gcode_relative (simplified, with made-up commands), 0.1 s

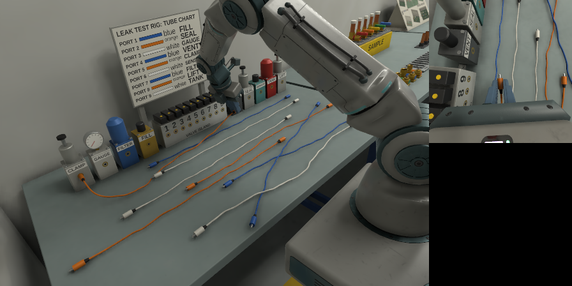R 631 -111 928, 6 -42 -90, -99 -14 0, 11. Base. Camera -41 506 1353, 68 -51 -52, -65 -75 -12

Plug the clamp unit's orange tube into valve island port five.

G91 G1 X0.0 Y8.9 Z-0.1 A0.0 B0.0 C5.2 S0.0
